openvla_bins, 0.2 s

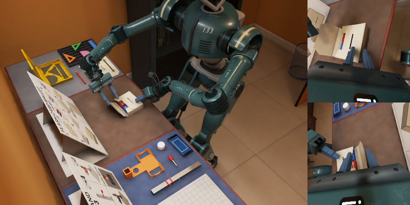R -198 -13 1340, 52 82 22, -77 57 -30, 41. L -71 -12 1428, -71 35 61, 66 0 75, 25. Base. Camera 1032, -1 -71 -71

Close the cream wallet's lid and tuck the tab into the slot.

114 141 126 122 123 134 94 128 128 128 128 128 128 56 128 128 128
